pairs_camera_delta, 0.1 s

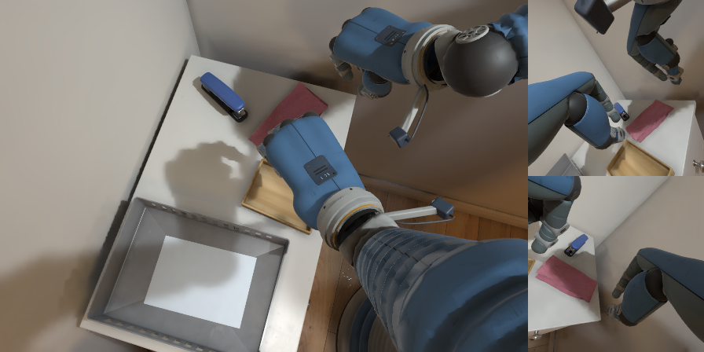R 190 -197 745, 14 10 98, -67 -72 17, 7, tips 26 51 198, 29 98 200, 11 70 120, -18 64 106. L 62 -39 692, -14 -1 99, 48 88 7, 6, tips 27 -52 198, 29 -97 200, 11 -70 120, -18 -65 107. Camera 817, 0 -31 -95

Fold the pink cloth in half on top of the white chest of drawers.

done
